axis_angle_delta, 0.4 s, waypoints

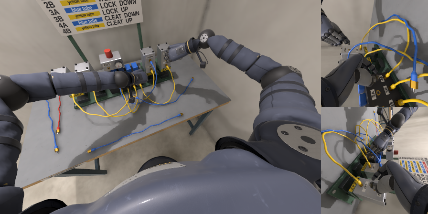R 641 -247 205, 68 7 -73, -10 99 0, 0, tips 15 37 124, 16 57 125, 6 43 74, -10 40 66, -21 39 60. L 623 -50 111, 65 6 -76, -10 100 0, 0, tips 15 -37 124, 16 -57 126, 6 -44 74, -10 -40 66, -21 -39 59. Base. Camera 116 -21 602, 50 -16 -85, -30 -95 0

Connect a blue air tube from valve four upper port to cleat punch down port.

right position: 1.0 0.0 -0.2; rotation: 0.14 -0.44 0.89 0.2; gripper: 0.0; thumb: 0.0 0.0 0.0; index: 0.0 0.0 0.0; middle: 0.0 0.0 0.0; ring: 0.0 0.0 0.0; little: 0.1 0.0 0.0
left position: 0.7 0.1 -0.7; rotation: -0.78 -0.50 0.39 0.1; thumb: 0.0 0.0 0.0; index: 0.0 0.0 0.0; middle: 0.0 0.0 0.0; ring: 0.0 0.0 -0.1; little: 0.0 0.0 0.0
base: 0.0 0.0 0.0
